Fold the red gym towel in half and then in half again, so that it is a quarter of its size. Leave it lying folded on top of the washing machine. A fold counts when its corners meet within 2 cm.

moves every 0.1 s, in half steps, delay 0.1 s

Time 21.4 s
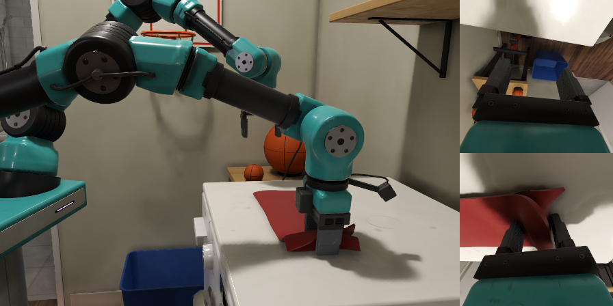C512 R541574409499600510513510401047 L522545519500600500401500488083

R497508514498500500490
R499508512498500502490
R499508514498498502490
R497508512500498500490
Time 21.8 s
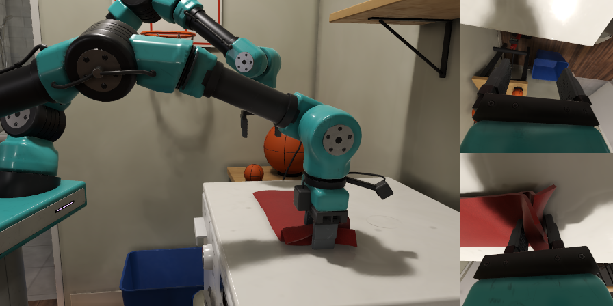C512 R540574411499600509513509401030 L522545519500600500401500488083

R497508512500500500490
R497508510498500500490
R497508508498500500490
R498506506500500502490
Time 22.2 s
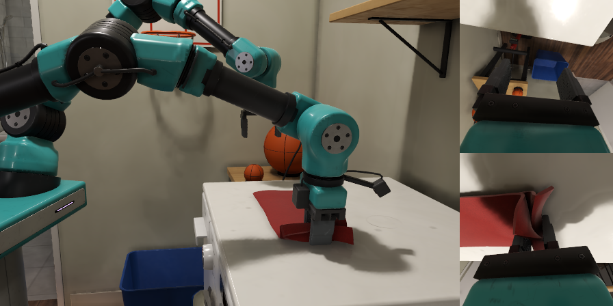C512 R540574413499600509513509401022 L522545519500600500401500488083

R498498506500500502490
R500490506
R499482508
R499478508
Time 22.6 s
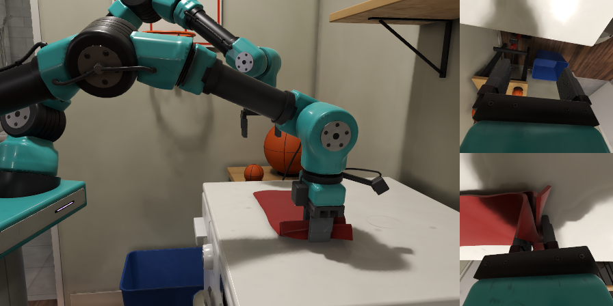C512 R540573414499600509513509401021 L522545519500600500401500488083

R500484506
R500494502
hold
hold
R499478512
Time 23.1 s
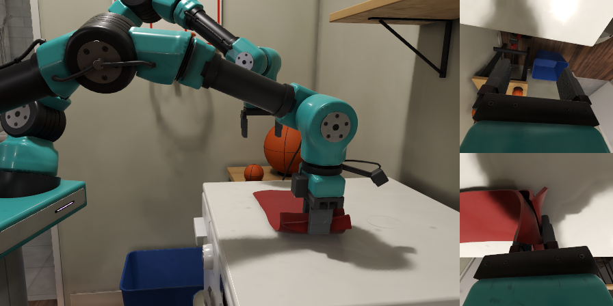C512 R540570415499600509513509401021 L522545519500600500401500488083

R496456528498500500500
R495442546496500500500
R494442560496500500500
R491446574496500500500
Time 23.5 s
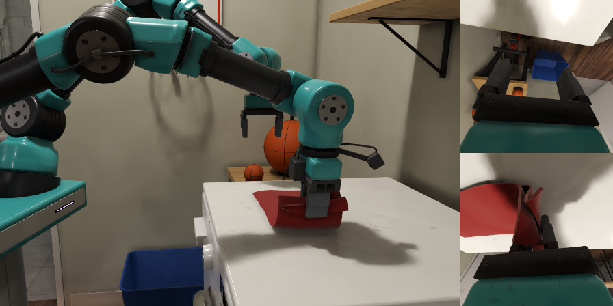C512 R539560422499600507513507401021 L522545519500600500401500488083

R488458581496500500500
R490476586496500500500
R490488590496500500500
R490508588496500500500
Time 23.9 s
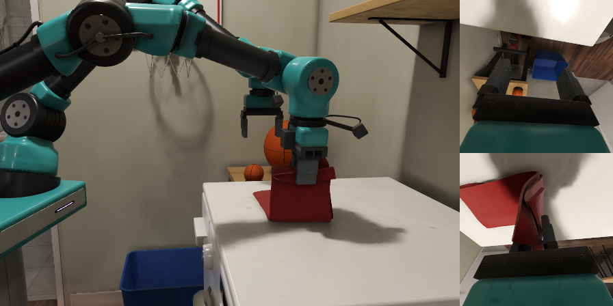C512 R537553438499600504513504401021 L522545519500600500401500488083

R490524584496500500500
R491538570
R494540552498500500500
R496540534
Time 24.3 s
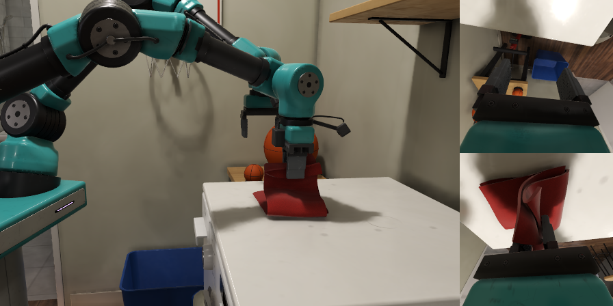C512 R535557456499600501513501401021 L522545519500600500401500488083

R496532522498500498500
R499518510
hold
hold
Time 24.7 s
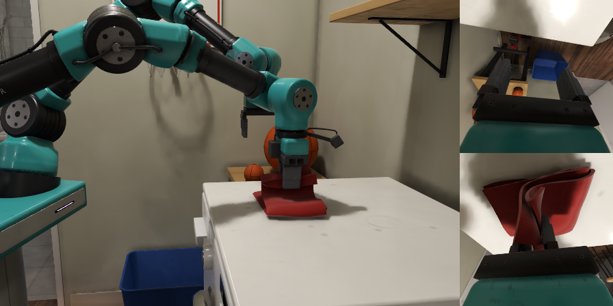C512 R535564461500600500513500401021 L522545519500600500401500488083

hold
hold
R502514498
R504526498
R502532504
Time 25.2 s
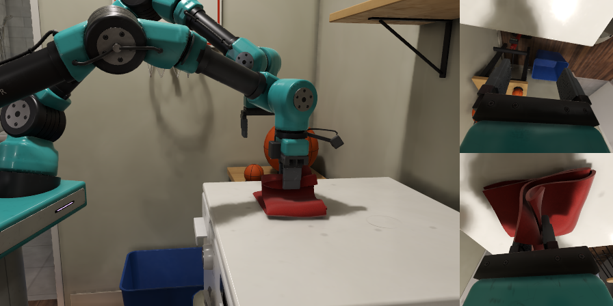C512 R535565461500600500513500401021 L522545519500600500401500488083

R499528510
R499526510
R499520508
R498514504
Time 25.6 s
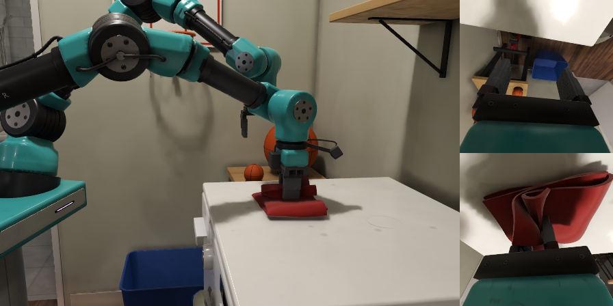C512 R535570462500600500513500401021 L522545519500600500401500488083

R498512504500500502514
R497510508
R499506512502500500519
R497506514
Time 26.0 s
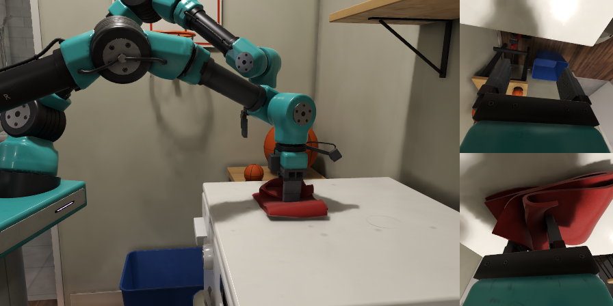C512 R535571464500600499513499401036 L522545519500600500401500488083

R497506516500500500519
R497506516
R497506516502500500520
R497506516
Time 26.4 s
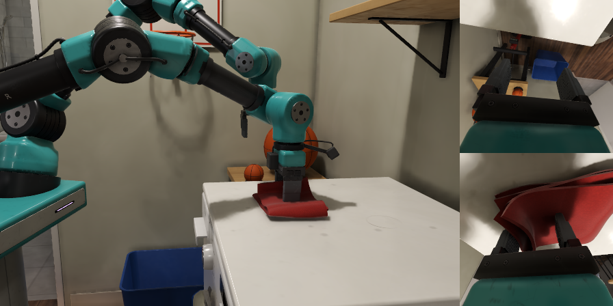C512 R534571467501600499513499401063 L522545519500600500401500488083

R497506516502500502520
R497506516
R497506516
R497506510
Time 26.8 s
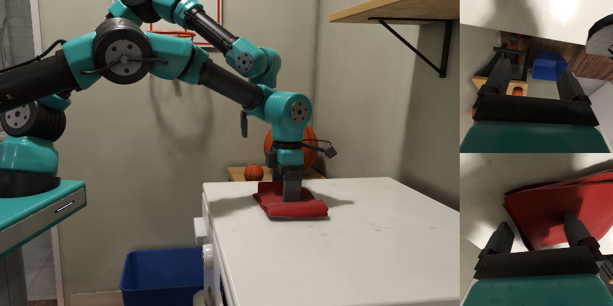C512 R534571471500600499513499401092 L522545519500600500401500488083

hold
hold
R500502504
R500496502
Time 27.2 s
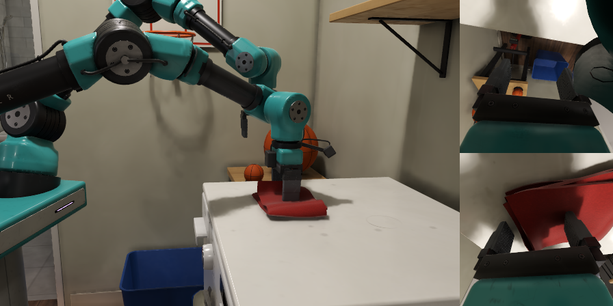C512 R534571472500600499513499401092 L522545519500600500401500488083

R498486500502500500500
R492464493
R485446489
R477448478
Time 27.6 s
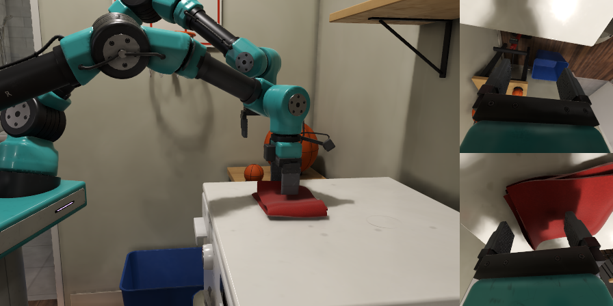C512 R533566471500600500513500401092 L522545519500600500401500488083

R472462470
R482480477
hold
hold
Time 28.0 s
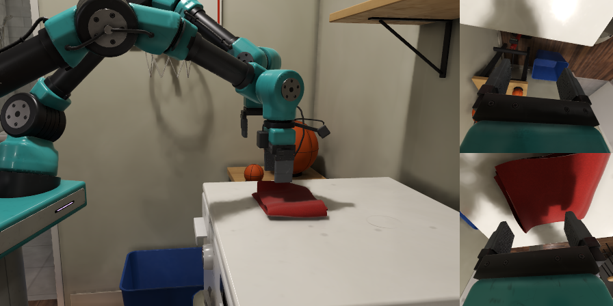C512 R528559466500600500513500401092 L522545519500600500401500488083

hold
R484506471
R470514444
R473526454
R483540485
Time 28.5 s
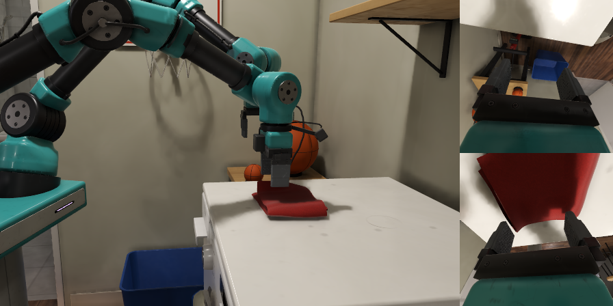C512 R525561460500600500513500401092 L522545518500600500401500488083

R492544501
R495542508
R497534510
R499526508
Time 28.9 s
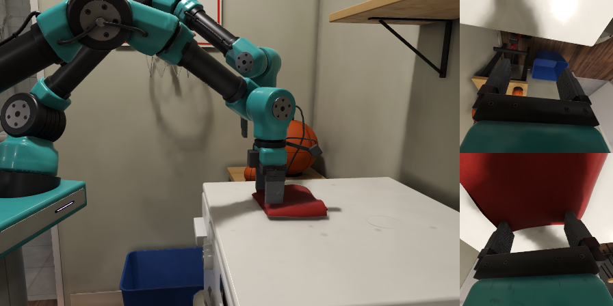C512 R523569459500600500513500401092 L522545519500600500401500488083

hold
R498508504
R498492504
R498470502
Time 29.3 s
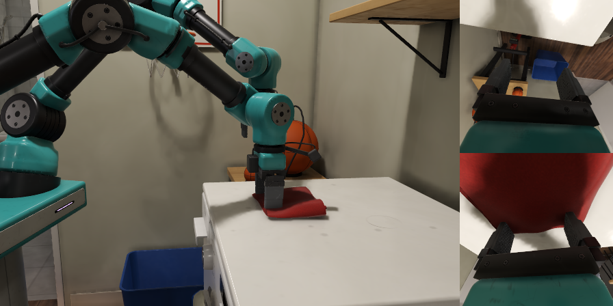C512 R523571460501600500513500401092 L522545519500600500401500488083

R499440492
R497416480
R495410462
R494420447
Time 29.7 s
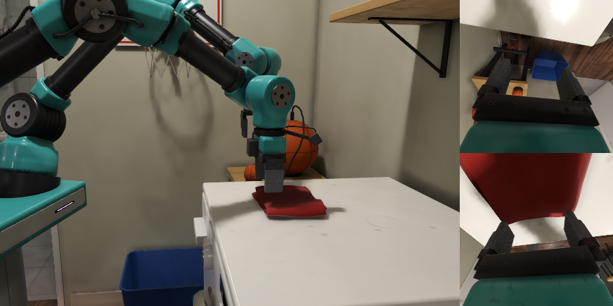C512 R522560458500600500513500401092 L522545519500600500401500488083

R494440435
R497458434
R498476448
R498486466
